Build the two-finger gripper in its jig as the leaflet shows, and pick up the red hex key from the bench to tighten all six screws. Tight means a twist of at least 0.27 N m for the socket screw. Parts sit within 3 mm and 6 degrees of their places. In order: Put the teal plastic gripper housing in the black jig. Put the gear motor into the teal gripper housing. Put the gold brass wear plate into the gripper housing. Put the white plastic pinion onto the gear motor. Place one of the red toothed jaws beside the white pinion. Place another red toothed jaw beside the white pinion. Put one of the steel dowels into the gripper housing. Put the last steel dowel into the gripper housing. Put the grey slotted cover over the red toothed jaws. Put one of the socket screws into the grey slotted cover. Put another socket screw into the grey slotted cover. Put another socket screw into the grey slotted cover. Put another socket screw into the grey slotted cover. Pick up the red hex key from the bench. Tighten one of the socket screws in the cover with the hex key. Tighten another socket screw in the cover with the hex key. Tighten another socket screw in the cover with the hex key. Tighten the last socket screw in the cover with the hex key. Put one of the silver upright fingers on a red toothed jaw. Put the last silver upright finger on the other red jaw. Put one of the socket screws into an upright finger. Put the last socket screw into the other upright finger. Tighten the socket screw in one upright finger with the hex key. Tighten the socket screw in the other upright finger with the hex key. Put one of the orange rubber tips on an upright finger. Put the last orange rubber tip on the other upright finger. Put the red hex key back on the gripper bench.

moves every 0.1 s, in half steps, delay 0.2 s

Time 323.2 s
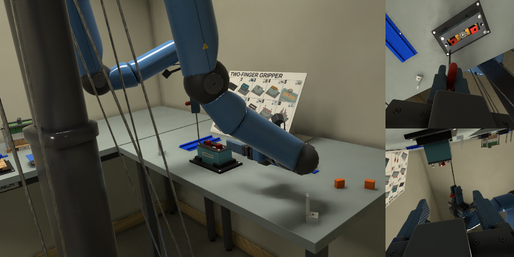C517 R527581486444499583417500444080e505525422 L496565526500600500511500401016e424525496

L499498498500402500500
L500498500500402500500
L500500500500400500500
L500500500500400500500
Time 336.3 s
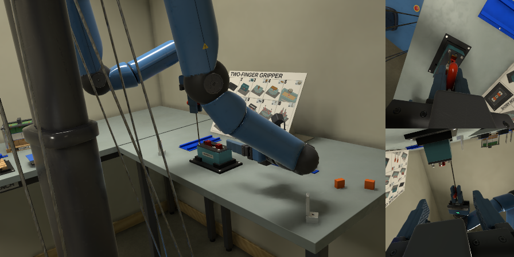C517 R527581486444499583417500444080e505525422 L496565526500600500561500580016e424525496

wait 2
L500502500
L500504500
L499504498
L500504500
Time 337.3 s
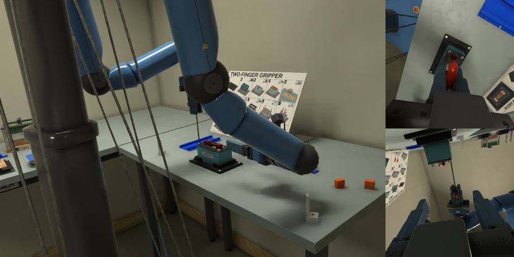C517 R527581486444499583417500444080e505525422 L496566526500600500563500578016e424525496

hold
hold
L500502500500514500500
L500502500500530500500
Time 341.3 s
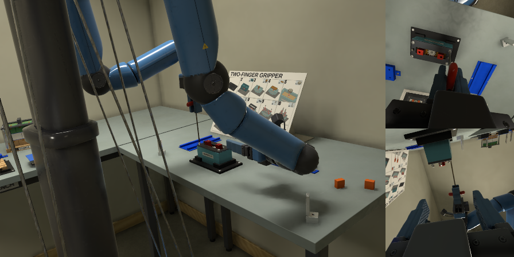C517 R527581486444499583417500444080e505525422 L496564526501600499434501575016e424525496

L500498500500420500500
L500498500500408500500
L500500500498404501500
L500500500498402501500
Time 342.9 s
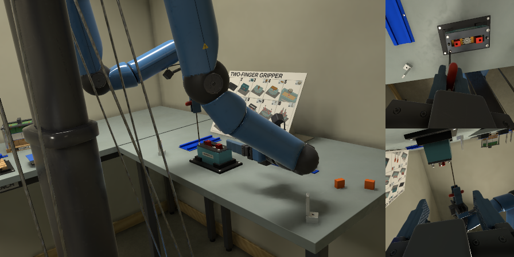C517 R527581486444499583417500444080e505525422 L496564526500600500536500407016e424525496

L500500500500404500500
L499498498500402500500
L500498500500402500500
L500500500500402500500
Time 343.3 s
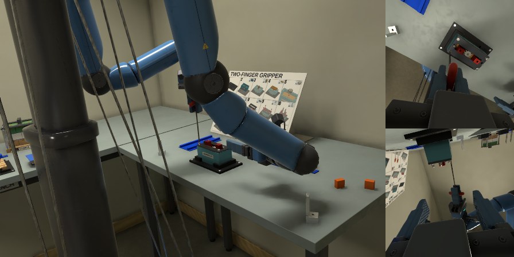C517 R527581486444499583417500444080e505525422 L496564526500600500590500457016e424525496

L500500500500402500500
L500500500500402500500
L500498500500404500500
L500498500500406500500
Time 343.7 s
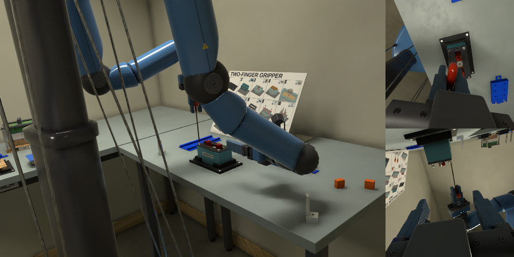C517 R527581486444499583417500444080e505525422 L496564526500600500595500530016e424525496

L499500498500414500500
L499500498500426500500
L500500500500446500500
L500500500500464500500
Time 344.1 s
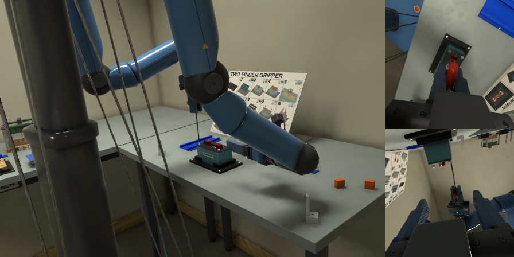C517 R527581486444499583417500444080e505525422 L496564526500600500555500584016e424525496

L500500500500480500500
L500502500
hold
hold
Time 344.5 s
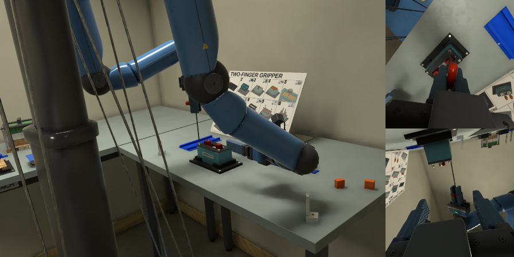C517 R527581486444499583417500444080e505525422 L496565526500600500533500594016e424525496

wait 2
L500502500
L500504500
L498504501
L498504501
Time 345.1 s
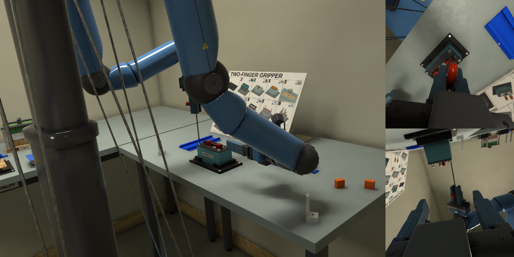C517 R527581486444499583417500444080e505525422 L496565526500600500533500594016e424525496

L500504500
L500502500500510500500
L500502500500520500500
L500502500500516500500
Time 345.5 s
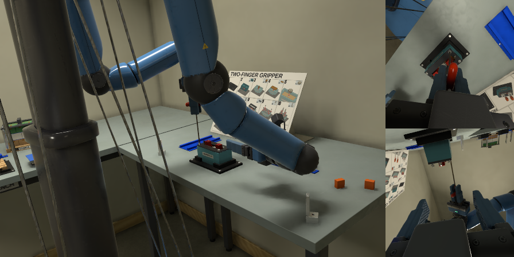C517 R527581486444499583417500444080e505525422 L496566526500600499534500594016e424525496

hold
hold
L500502500500514500500
L500502500502532499500
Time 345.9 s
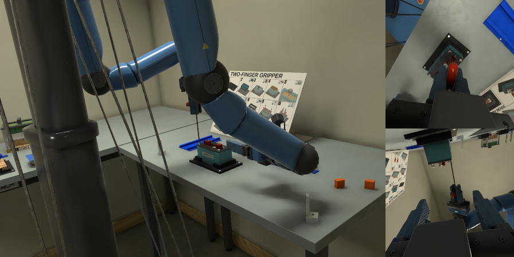C517 R527581486444499583417500444080e505525422 L496566526500600499543501590016e424525496

L500502500502552499500
L500502500500570500500
L500502500500586500500
L500502500500598500500
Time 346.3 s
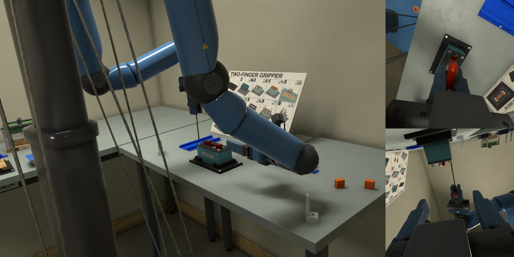C517 R527581486444499583417500444080e505525422 L496566526500600500573500568016e424525496

L500502500500602500500
L500502500500604500500
L498502501502604499500
L498502501502604499500
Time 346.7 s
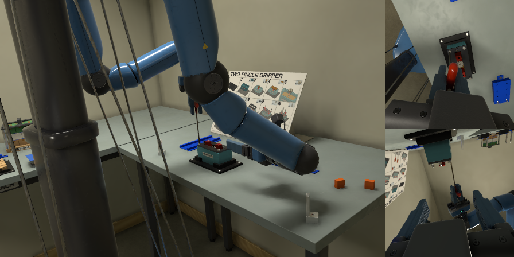C517 R527581486444499583417500444080e505525422 L496566526500600499600500509016e424525496

L500502500500604500500
L500502500501604502500
L500502500501604502500
L500502500500602500500
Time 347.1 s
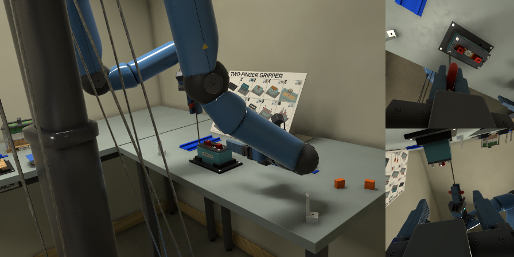C517 R527581486444499583417500444080e505525422 L496566526500600500569500428016e424525496

L498502501502602499500
L498502501502604499500
L501502502500604500500
L501502502500602500500
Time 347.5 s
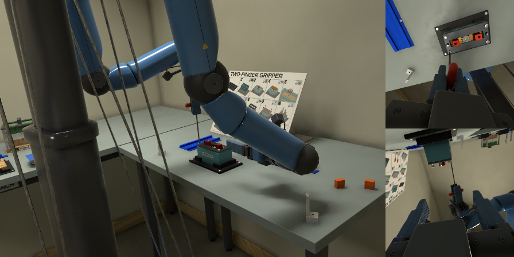C517 R527581486444499583417500444080e505525422 L496566526500600500497500400016e424525495

L500502500502602499500
L500502500502604499500
L500502500502604499500
L500502500502604499500
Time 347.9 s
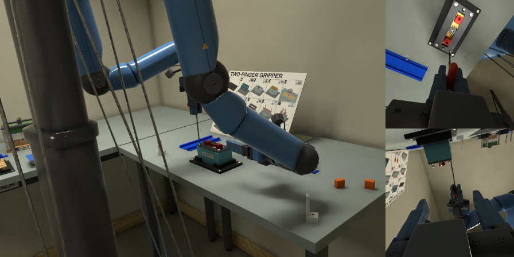C517 R527581486444499583417500444080e505525422 L496566526500600500434500425016e424525496

L500502500502604499500
L501502502500602500500
L501502502500602500500
L500502500502602499500
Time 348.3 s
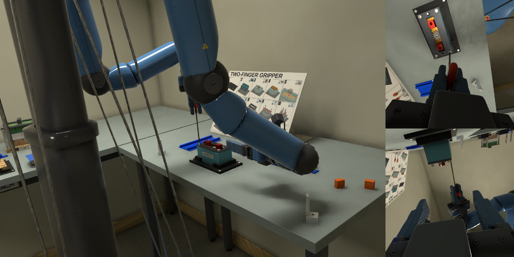C517 R527581486444499583417500444080e505525422 L496566526500600500400500495016e424525496

L500502500502592499500
L500500500502576499500
L500500500500558500500
L500500500500540500500
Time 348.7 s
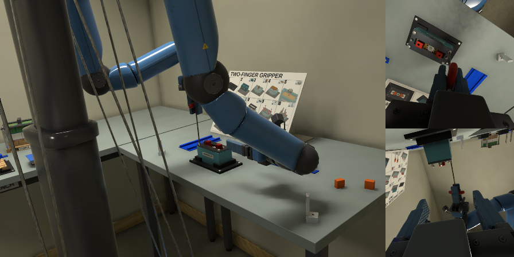C517 R527581486444499583417500444080e505525422 L496566526500600500422500563016e424525496

L500498500500520500500
L498494501
L500492500
L500492500500498500500
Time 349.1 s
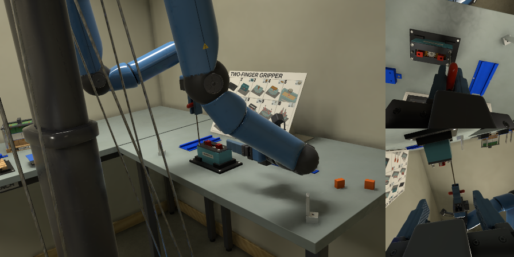C517 R527581486444499583417500444080e505525422 L496566526500600500441500580016e424525496

L500494500500486500500
L500498500500470500500
L500500500500452500500
L500500500500436500500
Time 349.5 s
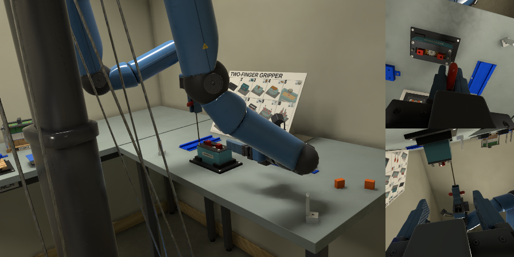C517 R527581486444499583417500444080e505525422 L496564526500600500432500573016e424525496

L500498500500420500500
L500498500500408500500
L500500500500404500500
L500500500500402500500
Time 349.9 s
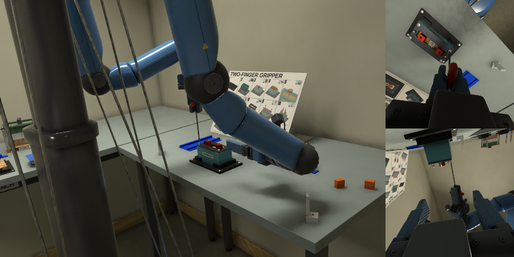C517 R527581486444499583417500444080e505525422 L496564526500600500405500531016e424525496

L499500498500402500500
L499498498500402500500
L500498500498404501500
L500500500498404501500
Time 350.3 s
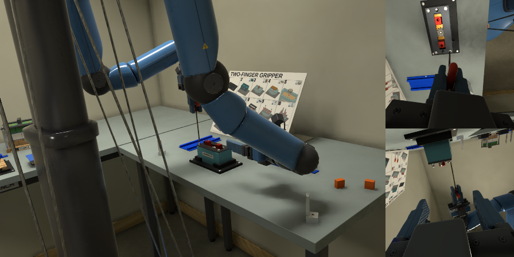C517 R527581486444499583417500444080e505525422 L496565526500600500409501458016e424525496

L500500500500402500500
L500500500500402500500
L500500500500402500500
L500500500500402500500
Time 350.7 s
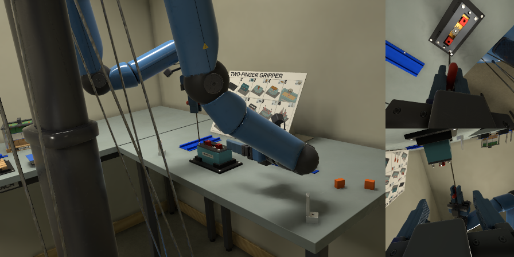C517 R527581486444499583417500444080e505525422 L496564526500600500462500407016e424525496

L500498500500402500500
L500498500500402500500
L500500500500404500500
L499500498499404498500
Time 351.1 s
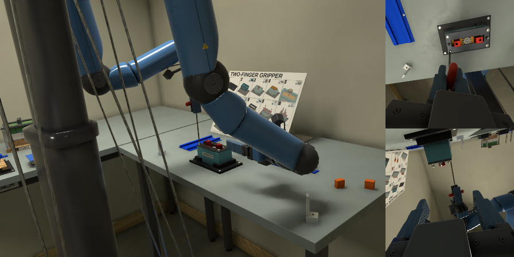C517 R527581486444499583417500444080e505525422 L496564526500600500545500411016e424525496

L499500498499402498500
L500500500498402501500
L500500500498402501500
L500498500500402500500
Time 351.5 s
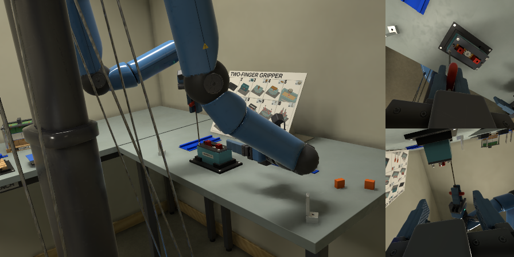C517 R527581486444499583417500444080e505525422 L496565526500600499594500465016e424525496

L500498500500402500500
L500500500500404500500
L500500500500404500500
L498500501500404500500
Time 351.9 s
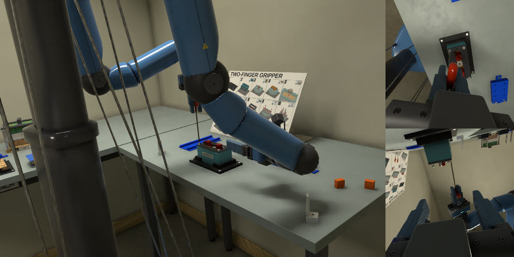C517 R527581486444499583417500444080e505525422 L496564526500600499595500530016e424525496

L498498501500414500500
L500498500500426500500
L502500499500444500500
L500500500500464500500
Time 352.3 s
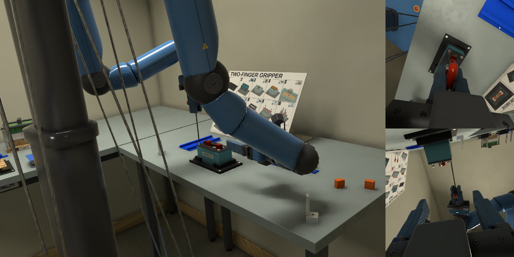C517 R527581486444499583417500444080e505525422 L496564526500600500555500584016e424525496

L500500500500482500500
L499502498
hold
L500500500500500500500
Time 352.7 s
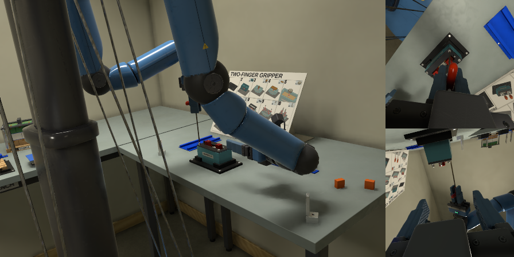C517 R527581486444499583417500444080e505525422 L496565526501600500533500594016e424525496

L500500500
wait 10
L497500500
hold
L500498500
hold
